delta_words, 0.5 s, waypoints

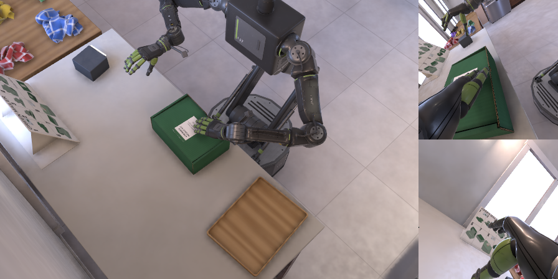R -277 1546 1218, -54 71 -46, -54 -71 -46, 96, tips 15 -12 123, 21 105 125, 4 107 125, -13 107 122, -28 105 102. L 59 1650 971, 5 99 10, 78 2 -62, 29, tips 55 -104 75, 27 -143 97, 7 -153 102, -17 -145 97, -40 -123 85. Base. Camera 2506, 1 87 50, 100 -1 0

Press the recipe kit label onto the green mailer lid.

R right 0 tipaway 0t500500500i500502499m500500500r500499500l501500500 L right 6 down 6 away 2 tipnear 1 cw 1 tipright 2 close 15t500500500i500501500m500510510r500502502l500501501 B500500500
